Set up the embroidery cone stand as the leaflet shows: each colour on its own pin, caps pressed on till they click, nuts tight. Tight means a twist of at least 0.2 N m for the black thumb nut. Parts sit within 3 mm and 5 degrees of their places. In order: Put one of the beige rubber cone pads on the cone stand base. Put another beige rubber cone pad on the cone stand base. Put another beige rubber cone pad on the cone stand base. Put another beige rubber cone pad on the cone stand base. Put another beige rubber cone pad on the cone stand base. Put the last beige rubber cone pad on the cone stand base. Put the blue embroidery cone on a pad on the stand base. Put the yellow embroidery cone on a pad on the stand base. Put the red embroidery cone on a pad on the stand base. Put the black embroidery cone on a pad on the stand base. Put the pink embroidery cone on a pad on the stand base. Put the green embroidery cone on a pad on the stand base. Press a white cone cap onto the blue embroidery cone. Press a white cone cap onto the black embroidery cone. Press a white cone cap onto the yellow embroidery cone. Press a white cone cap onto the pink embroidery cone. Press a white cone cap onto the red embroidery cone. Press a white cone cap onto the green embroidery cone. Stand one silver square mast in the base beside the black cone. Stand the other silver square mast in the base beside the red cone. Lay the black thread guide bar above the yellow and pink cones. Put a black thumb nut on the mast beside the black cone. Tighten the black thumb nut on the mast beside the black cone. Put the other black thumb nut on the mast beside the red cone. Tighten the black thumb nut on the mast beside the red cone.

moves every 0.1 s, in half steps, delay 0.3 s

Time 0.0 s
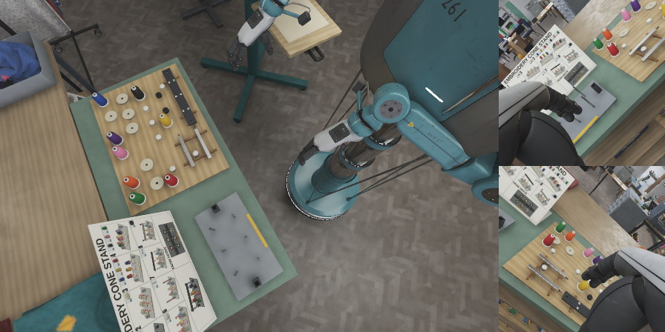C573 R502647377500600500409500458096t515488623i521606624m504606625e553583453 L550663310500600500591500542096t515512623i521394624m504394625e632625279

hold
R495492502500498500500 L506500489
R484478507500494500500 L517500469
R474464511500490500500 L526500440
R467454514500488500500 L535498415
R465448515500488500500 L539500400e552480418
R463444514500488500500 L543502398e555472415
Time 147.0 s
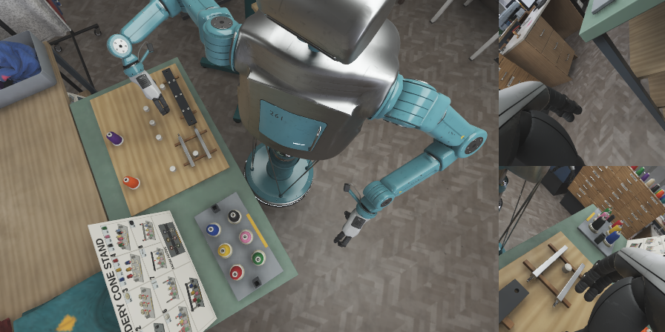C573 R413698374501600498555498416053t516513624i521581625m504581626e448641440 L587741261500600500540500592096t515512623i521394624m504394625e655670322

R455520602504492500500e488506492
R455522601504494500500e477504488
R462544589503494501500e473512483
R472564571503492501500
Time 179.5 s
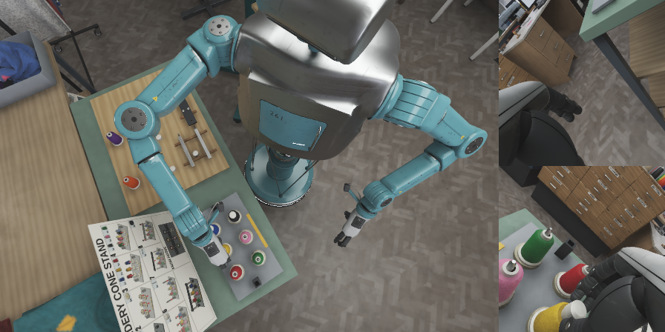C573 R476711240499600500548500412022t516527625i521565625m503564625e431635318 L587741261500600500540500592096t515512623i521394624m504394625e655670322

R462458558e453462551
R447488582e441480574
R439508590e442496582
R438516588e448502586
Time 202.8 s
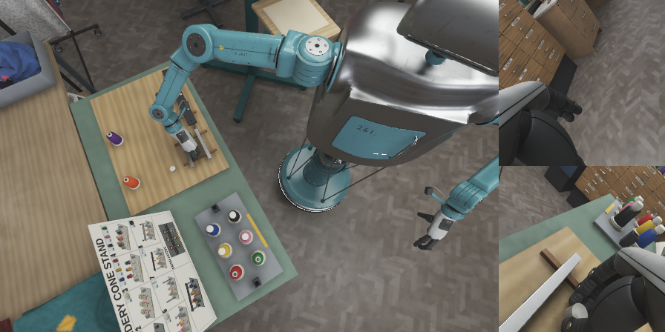C573 R440731337500600501557500418015t515530624i521559625m504562625e468634379 L659741260500600500527500596096t515512623i521394624m504394625e718670329

R540436476499508498500
R555428456498512501500t501515496
R559432435498514501500m500493497
R555450417500514500500t501517495i498490496
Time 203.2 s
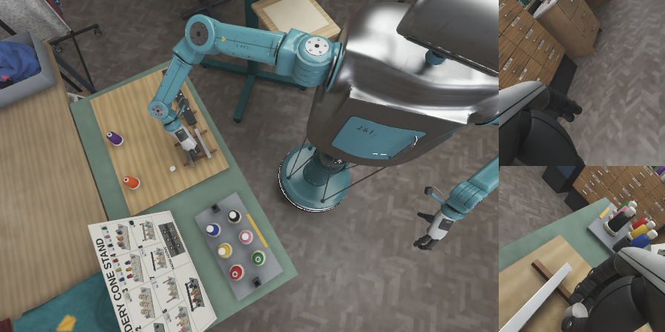C573 R442724336501600501555500417014t515531624i522558625m504562625e470633385 L659741260500600500527500596096t515512623i521394624m504394625e718670329

R550468404502514499500t502519494i498488495m500492497
R542480396499514498500
R537486394499514498500
R535488395499512498500t502520493
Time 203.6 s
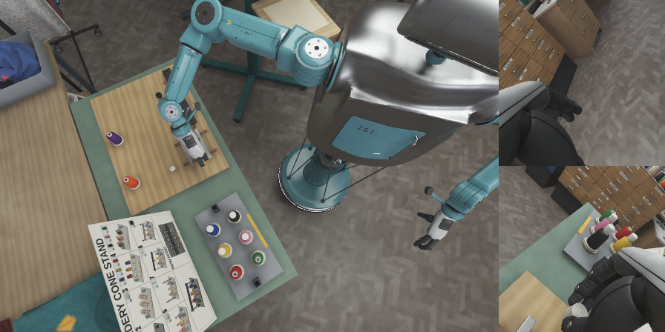C573 R454711321500600501547501412014t515531624i521558625m504561625e474629393 L659741260500600500527500596096t515512623i521394624m504394625e718670329

R537488394500512500500
R537486394498514501500
R537488394498514501500
R536486393498514501500
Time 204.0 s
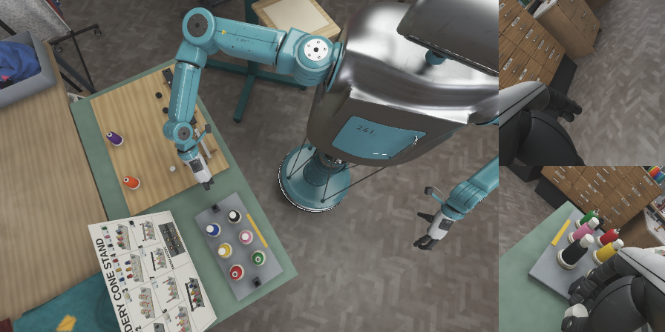C573 R462708299501600501539501408014t515531624i521558625m504561625e469629383 L659741260500600500527500596096t515512623i521394624m504394625e718670329

R535486391500514500500
R535486391499514498500e495504408
R537486394497514499500t501519494m501492496e500498406
R535486395498512501500
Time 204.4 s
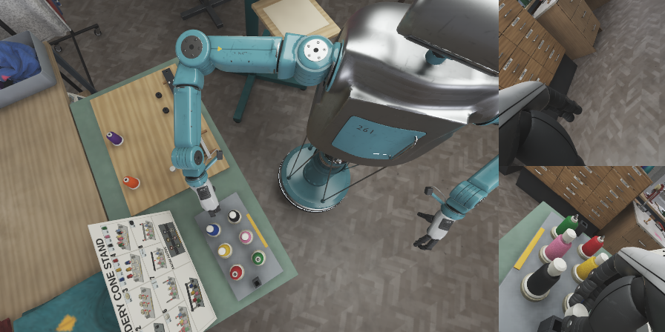C573 R470705276500600500529500404013t516531624i521558625m504561626e465631367 L659741260500600500527500596096t515512623i521394624m504394625e718670329

R537488394500512500500
R538488392500514500500
R535486391499514503500
R534486393499514503500
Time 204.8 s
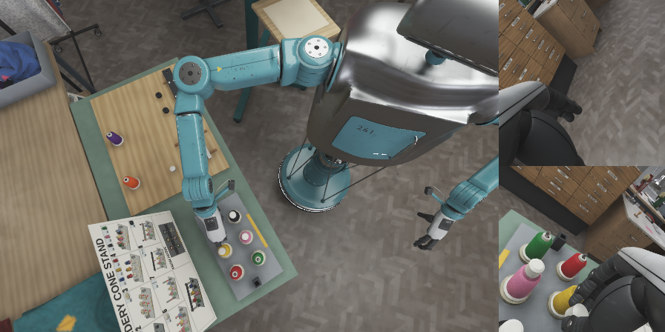C573 R477703254501600500520500402013t516531624i521558625m504561625e465632347 L659741260500600500527500596096t515512623i521394624m504394625e718670329

R534488398498514501500
R527504418498512501500e542502422
R516524452498510501500
R504528479
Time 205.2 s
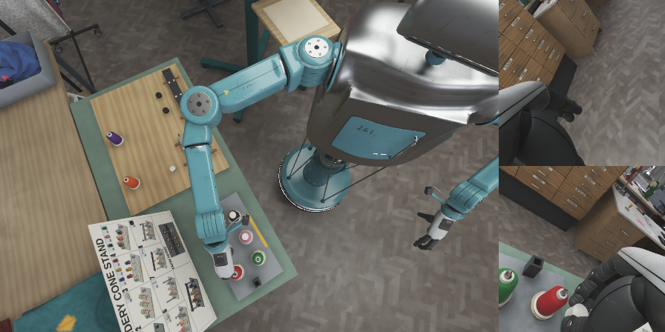C573 R485700231500600501510501401013t516531624i521557625m504561625e471633326 L659741260500600500527500596096t515512623i521394624m504394625e718670329

R498518496
Rt499513496i500493497m501494497
hold
R500502500i500493498
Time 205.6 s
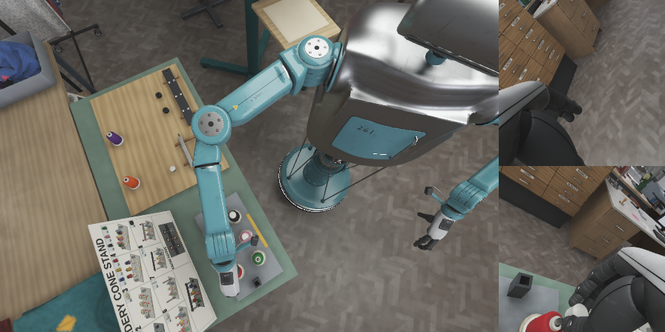C573 R488703221500600500505500400013t516531624i521557625m504561625e478634314 L659741260500600500527500596096t515512623i521394624m504394625e718670329

hold
hold
R503508501
R505518502
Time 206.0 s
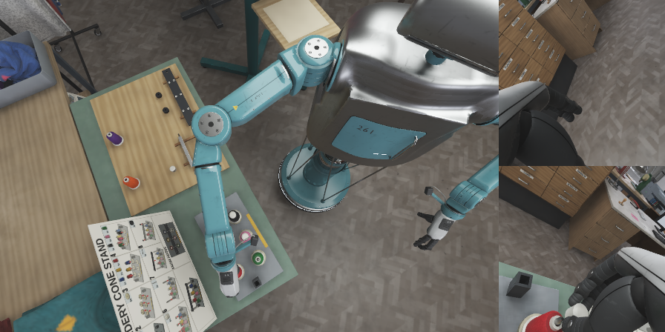C573 R487704221500600500505500400014t515531624i522558625m504562625e478635314 L659741260500600500527500596096t515512623i521394624m504394625e718670329

R504526500
R502526499
R500526500
R498524501
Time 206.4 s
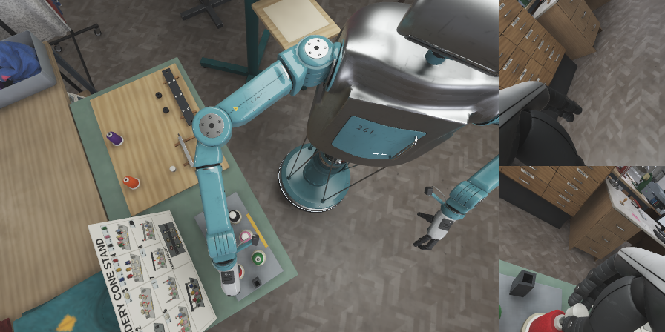C573 R488707221500600500505500400014t515531624i522558625m504562625e478636314 L659741260500600500527500596096t515512623i521394624m504394625e718670329

R498522501
R500522500t501514496m500492497
R498522501t501516495i499492497
Rt502519494i499491497
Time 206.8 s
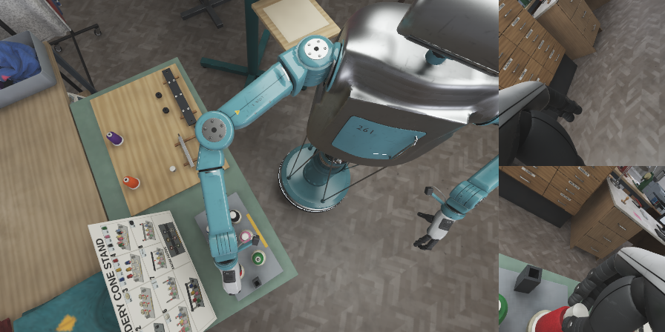C573 R488711221500600499505499400014t515531624i522557625m504562625e479638313 L659741260500600500527500596096t515512623i521394624m504394625e718670329

R497512503t502520493i499492497m500492498
R497506503
R497502503t501520493
R497500503
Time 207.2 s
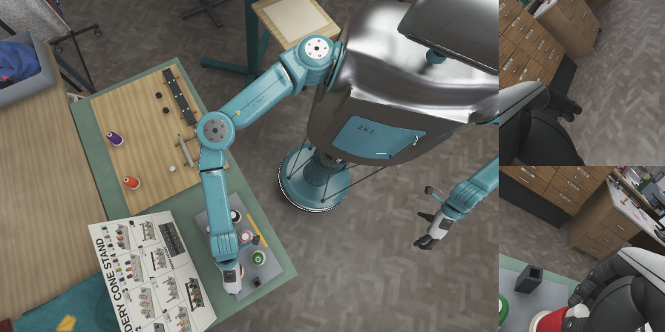C573 R489712221500600499505499400013t515530624i522556625m504561624e479639313 L659741260500600500527500596096t515512623i521394624m504394625e718670329

hold
hold
R498502501502504499500t500510497i499495498m501495498
R498502501502506499500t500499500i500499500m500499500
R498500501500506500500i500501500m500501500
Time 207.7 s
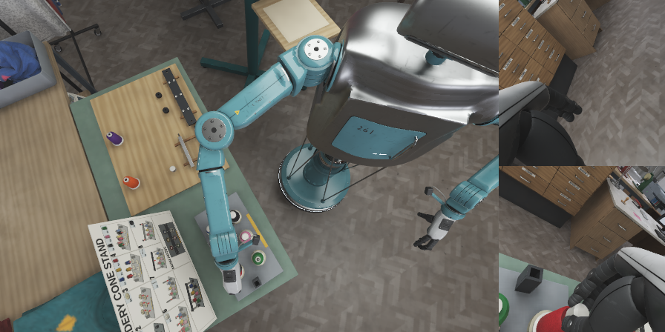C573 R489712221500600499505499400013t516532624i522556625m503562625e479639313 L659741260500600500527500596096t515512623i521394624m504394625e718670329

R499500503500506500500t500499500i500501500m500502500
R499500503500506500500t500499500i500502500m500502500
R498498501500506500500t500498500i500502500m500502500
R498484501t500492500i500513500m500508500
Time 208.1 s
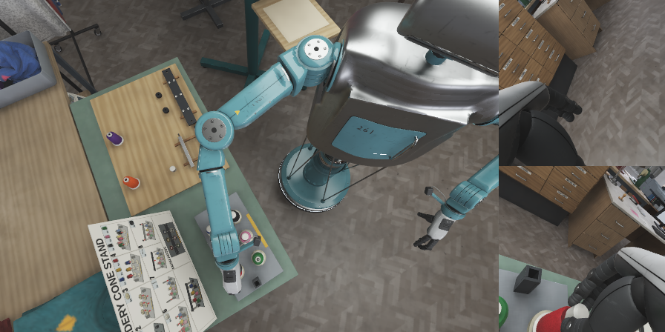C573 R489712221500600499501499400016t515529624i522558625m504563626e479639313 L659741260500600500527500596096t515512623i521394624m504394625e718670329

R496464502t500488500i500519499m500512499
R488442512t500491500i499517499m500509499e483464521
R477432527500502500500i499507500m500504500
R460454554503508501500i499500500
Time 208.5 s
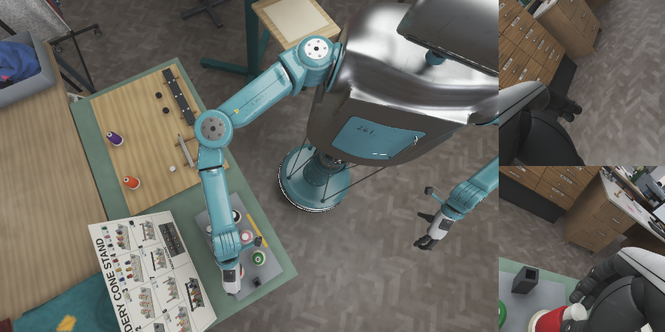C573 R488709222500600500498500400027t515525624i522566625m504569626e478638313 L659741260500600500527500596096t515512623i521394624m504394625e718670329

R447486578502512499500i500497501
R440506587500514500500
R438512588500516500500
R438514588502516499500
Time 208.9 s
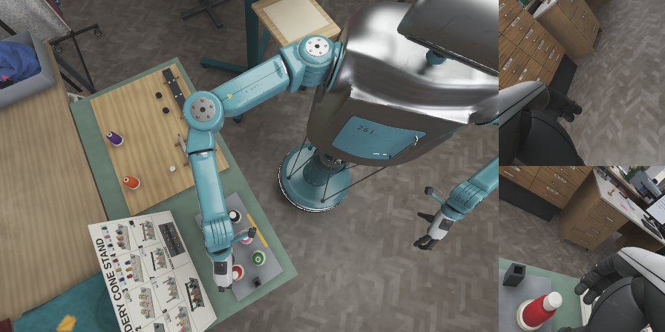C573 R482699230500600500494500400043t515518624i521577625m504575625e473631321 L659741260500600500527500596096t515512623i521394624m504394625e718670329

R437514586502514499500
R437512585500514500500
R437512585500516500500
R437512585502516499500
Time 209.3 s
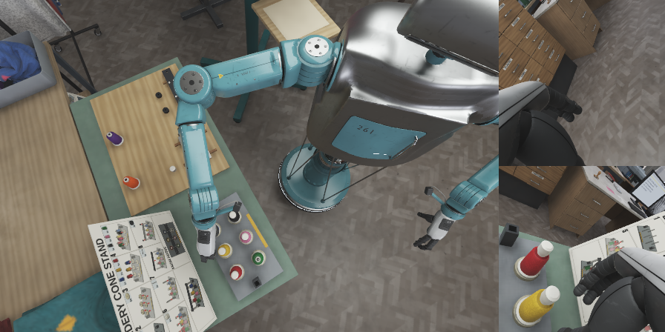C573 R469701249500600500483500401042t515518624i521575626m504575625e466631340 L659741260500600500527500596096t515512623i521394624m504394625e718670329

R438512582502514499500
R439512581500514500500
R438510584500516500500
R437510586500516500500
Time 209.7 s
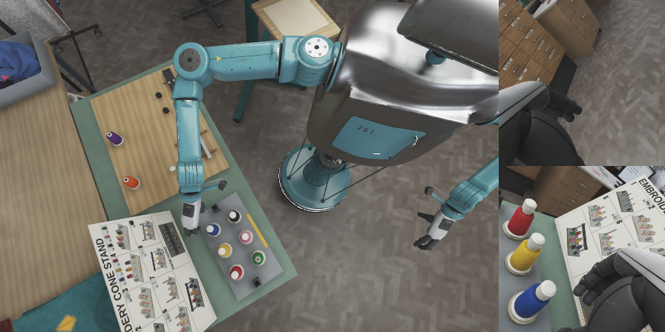C573 R455703267500600500472500404042t515518624i521575626m504575625e464631357 L659741260500600500527500596096t515512623i521394624m504394625e718670329

R438510588502516499500
R438512588502514499500
R438514588500514500500e515500555 Le501500502
R436514589501516502500e515504550
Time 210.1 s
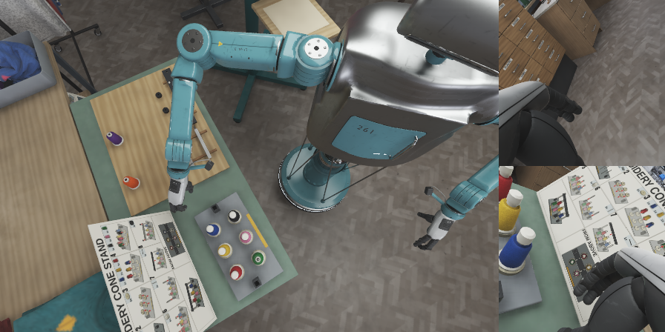C573 R443706285500600500462500408042t515518624i521575626m504575625e466630371 L659741260500600500527500596096t515512623i521394624m504394625e718670329

R437512586500516500500
R438516584500516500500
R445520574500514500500
R463530551503512501500
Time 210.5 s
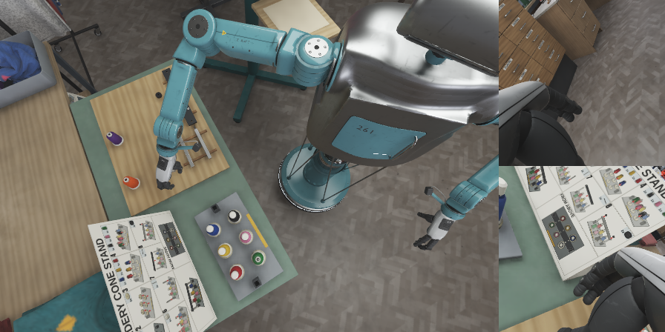C573 R429708304500600500452500412042t515518624i521575626m504575625e469630383 L659741260500600500527500596096t515512623i521394624m504394625e718670329

R480534524501508502500
R492524508500504500500
hold
hold
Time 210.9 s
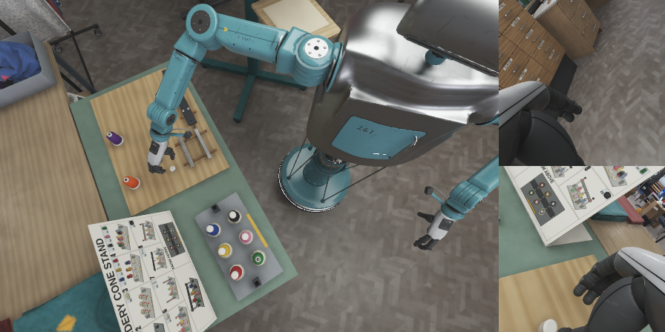C573 R420713317500600500444500417042t515518624i521575626m504575625e471630387 L659741260500600500527500596096t515512623i521394624m504394625e718670329

hold
R499518498
R499536498
R502554499
R501560502
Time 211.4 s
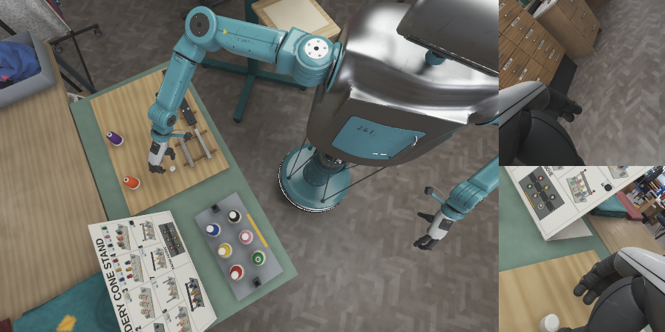C573 R419716318500600500443500418042t515518624i521575626m504575625e470630386 L659741260500600500527500596096t515512623i521394624m504394625e718670329

R498552501
R497538499
R499520498
hold
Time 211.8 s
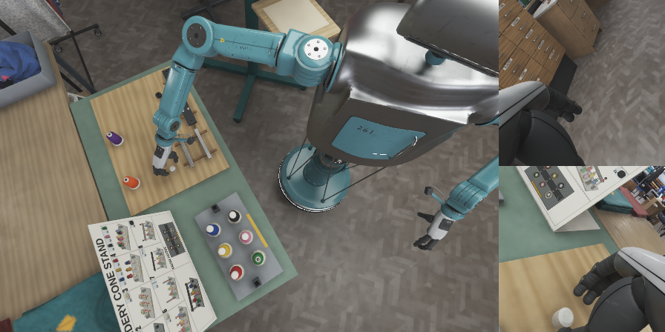C573 R420726317500600500443500418042t515518624i521575626m504575625e468632380 L659741260500600500527500596096t515512623i521394624m504394625e718670329

hold
hold
Rt500504501i500494500m501495500
hold
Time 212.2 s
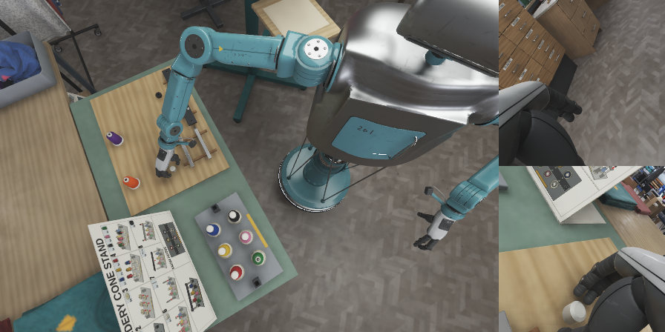C573 R419731317500600500443500418042t515518624i521575626m504575625e467633376 L659741260500600500527500596096t515512623i521394624m504394625e718670329

Rt500504500i500494500m500495500
Rt500505500i500494500m500495500
Rt500505500i500494500m500495500
Ri500494500m500495500
Rt500505500i500494500m500495500
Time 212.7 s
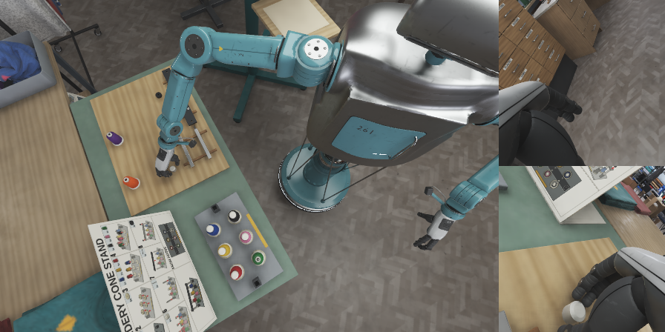C573 R419731317500600500443500418034t515521625i521569626m504571625e467633376 L659741260500600500527500596096t515512623i521394624m504394625e718670329

Rt500505500i500494500m500495500
Rt499506500i500494500m500495500
Rt499500500i500498500m500495500
R500490500t500503499i500497499m500499500
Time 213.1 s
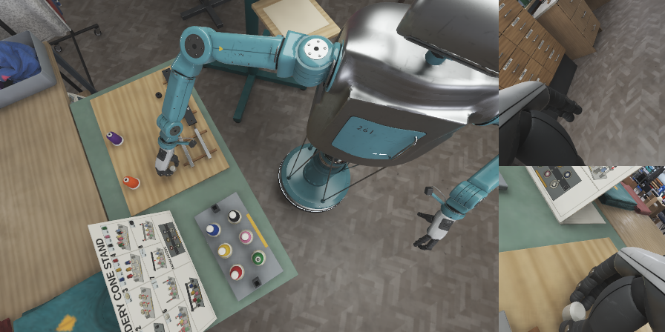C573 R419731317500600500443500418022t516527625i521562626m504565625e467633376 L659741260500600500527500596096t515512623i521394624m504394625e718670329

R500472500t501511497i499492497m500498498
R507446495t502519495i499488496m500496498
R515420489t502518495m500495498
R530412474
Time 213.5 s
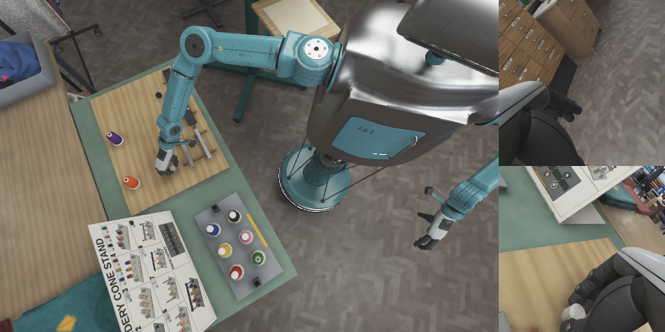C573 R419730317500600500443500418018t515527625i521559626m504560626e467633376 L659741260500600500527500596096t515512623i521394624m504394625e718670329

R549426452t502518494i499487495
R566450436t502520493i499486494m501494497
R575472428t503521493i499485494m501493497
R582484423500500500500
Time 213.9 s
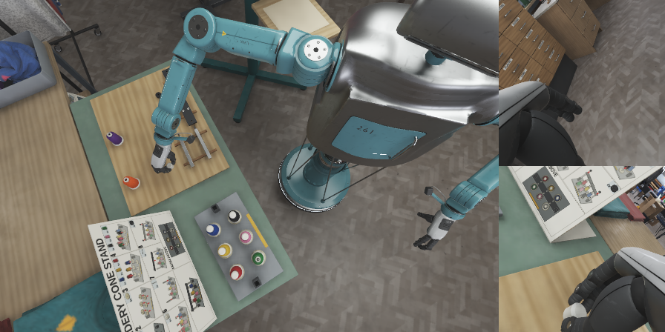C573 R421718316500600500442500418015t515530625i521559626m504561625e470629385 L659741260500600500527500596096t515512623i521394624m504394625e718670329

R583488420
R583490420t503522493
R581490421
R581490421
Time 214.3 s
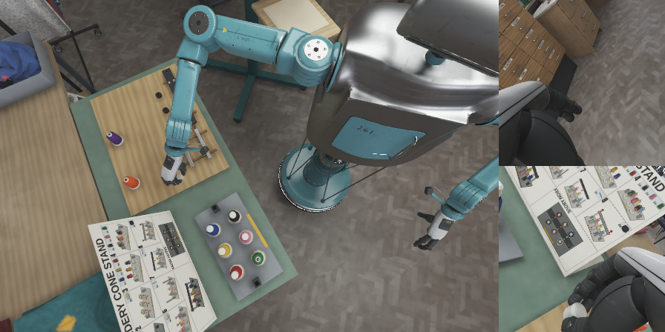C573 R438708300500600500443500418014t515530624i522558626m504561625e469629384 L659741260500600500527500596096t515512623i521394624m504394625e718670329

R581492421
R582494423
R580492423e495504413
R580490423
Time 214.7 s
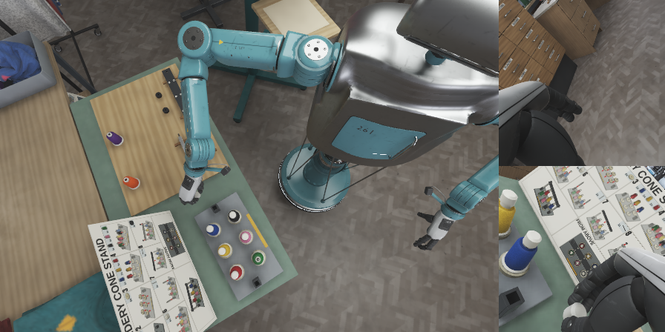C573 R455705283500600500442500418014t515530624i522558626m504561625e466631371 L659741260500600500527500596096t515512623i521394624m504394625e718670329

R577488422
R580488423
R580486423
R579486422e527498401
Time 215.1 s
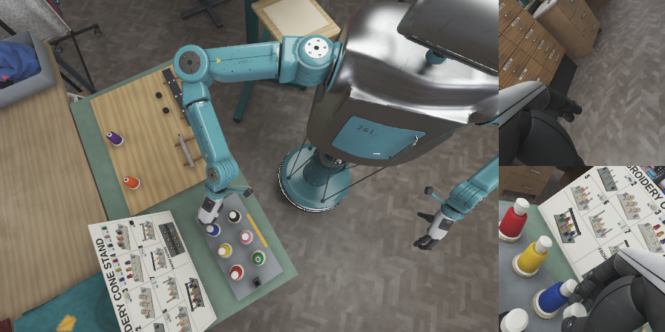C573 R472703266500600500442500418014t515530624i522558626m504561625e464632353 L659741260500600500527500596096t515512623i521394624m504394625e718670329

R581486421
R579488422
R578494424498500501500
R564508441
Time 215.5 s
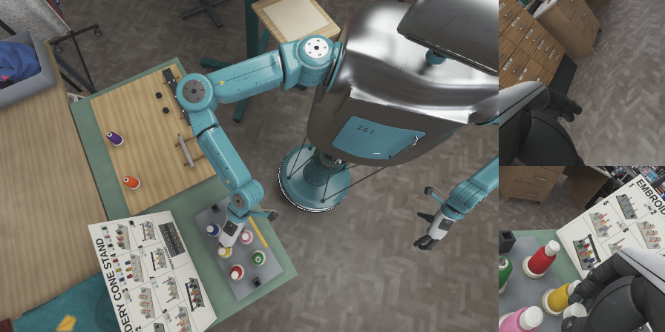C573 R489701250500600500443500418014t515530624i522558626m504561625e468633333 L659741260500600500527500596096t515512623i521394624m504394625e718670329

R538526466
R514530487
R503516497
Rt504522493
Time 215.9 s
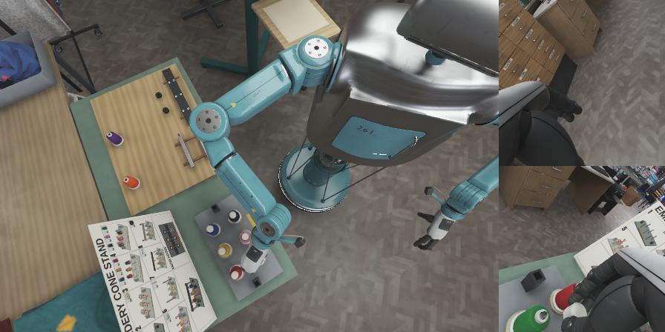C573 R504700235500600500442500418014t515531624i522558626m504561625e477635314 L659741260500600500527500596096t515512623i521394624m504394625e718670329

hold
R500500500
R500506500
R502514499
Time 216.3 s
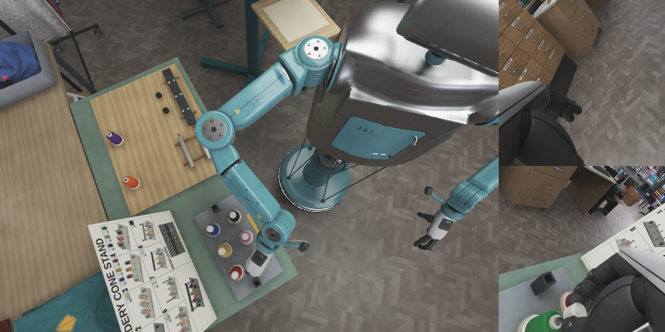C573 R506704233500600500442500418014t515531624i522558626m504561625e479637312 L659741260500600500527500596096t515512623i521394624m504394625e718670329

R504522498e506504493
R504524498
R502524499
R500526500
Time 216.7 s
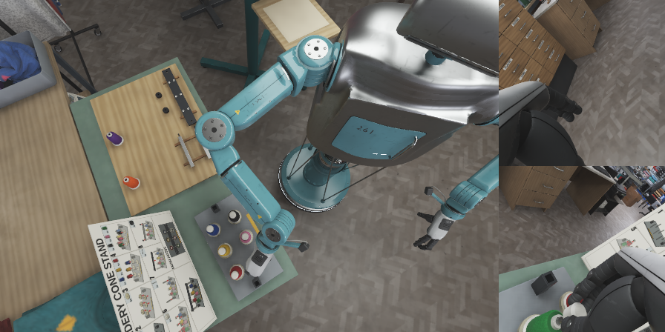C573 R506705233500600500442499418014t516531625i522558626m504561625e480638312 L659741260500600500527500596096t515512623i521394624m504394625e718670329

R500526500
R500524500
R500522500
R500520500
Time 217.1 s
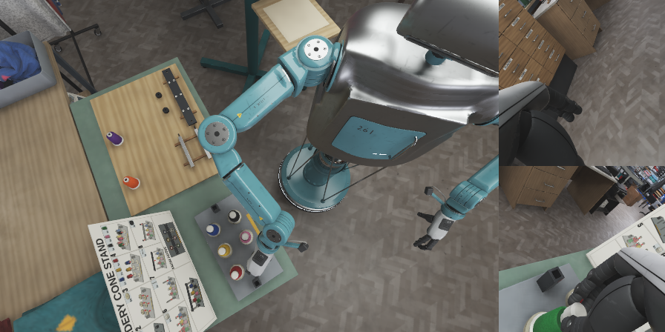C573 R507710233500600500442500418014t516531625i522558626m504561625e481640311 L659741260500600500527500596096t515512623i521394624m504394625e718670329

R501516502
R501510502
R501504502
R501502502
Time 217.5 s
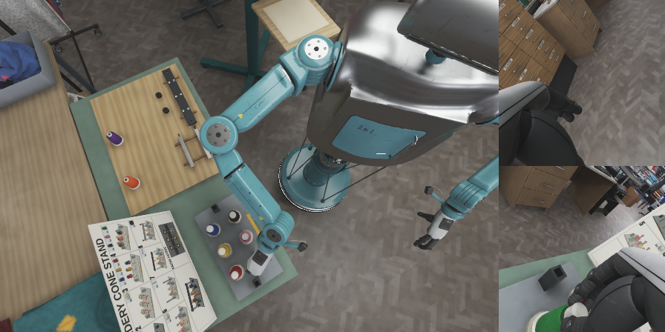C573 R507712232499600499442499418013t516530625i522557625m504560624e481641310 L659741260500600500527500596096t515512623i521394624m504394625e718670329

hold
hold
R500500500500500500500
hold
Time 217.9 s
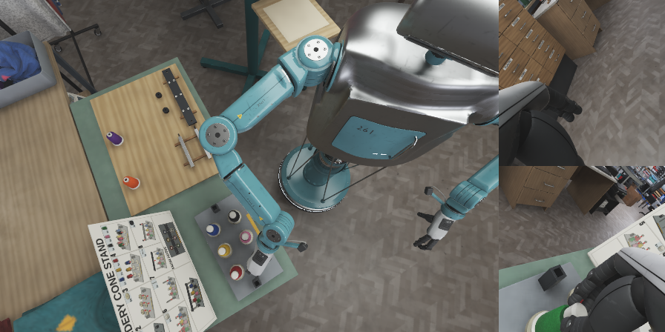C573 R507711232499600499442499418014t516530625i522557625m504560625e481641311 L659741260500600500527500596096t515512623i521394624m504394625e718670329

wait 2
R500502500502502499500t502514496i499492497m500496498
R500502500502504499500t500502500i500499500m500499500
R500502500500506500500t500499500i500501500m500501500
R500504500500506500500t500499500i500501500m500502500
R501504502500506500500t500499500i500502500m500502500
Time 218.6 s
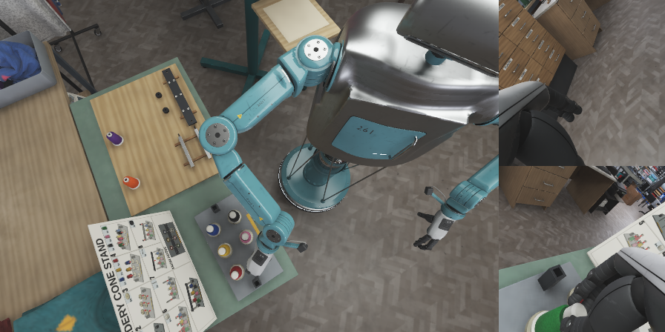C573 R507711232500600499442499419014t516530625i522558625m504560625e481641311 L659741260500600500527500596096t515512623i521394624m504394625e718670329

R500498500500506500500t500498500i500502500m500503500
R500482500t500493499i500510499m500508500
R496464502t500491499i500516499m500512500
R487442515497500497500t500494499i499512499m500508500
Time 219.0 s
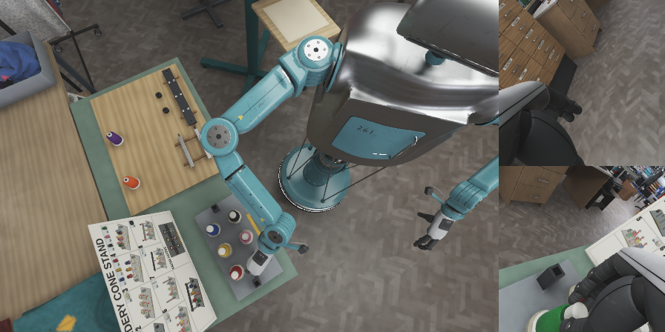C573 R507712233500600500438499421019t516528625i522560626m504563625e482641310 L659741260500600500527500596096t515512623i521394624m504394625e718670329

R477434532493500494500i499505500m500504500
R459454557492502491500
R444484577492504491500e446484596
R437502585492506492500
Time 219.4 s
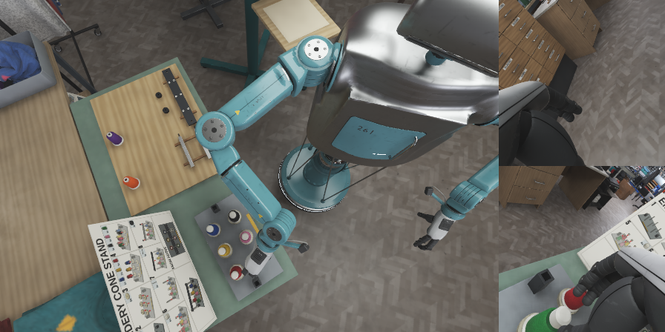C573 R506705234500600499437499422038t516520624i522573625m504573625e479638312 L659741260500600500527500596096t515512623i521394624m504394625e718670329

R437508586492508492500
R436512589492510492500
R435512592492510492500
R435514592492510492500
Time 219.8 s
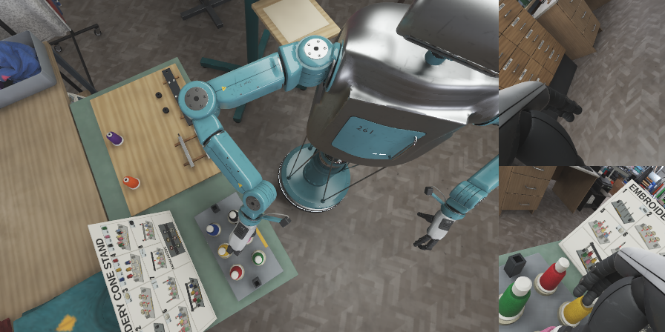C573 R494699250506599491435497424039t515520624i521573625m504573625e469635331 L659741260500600500527500596096t515512623i521394624m504394625e718670329

R435514590492510492500
R435512590492510492500
R435510592492510492500
R437510591492510492500
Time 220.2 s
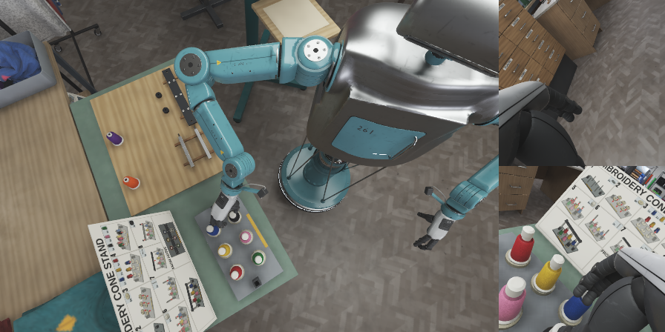C573 R481702269511598484429496429039t515520624i521573625m504573625e464634356 L659741260500600500527500596096t515512623i521394624m504394625e719670329

R436510589492510492500e528478599
R435510590492510491500
R435508590492510491500
R435508592492510492500
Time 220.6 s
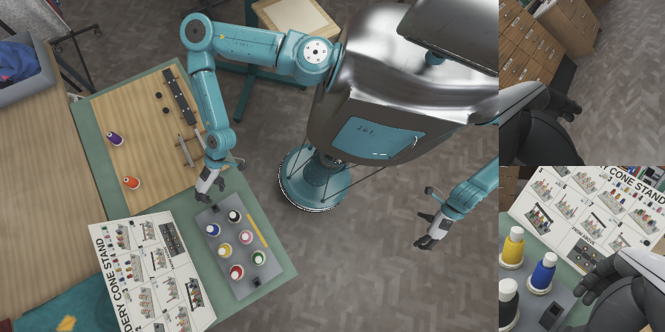C573 R469704286514596478425496434039t515520624i521573625m504573625e467629379 L659741260500600500527500596096t515512623i521394624m504394625e719670329

R434508588492508492500
R433510586492508492500
R433510586492510492500
R434512588492510492500
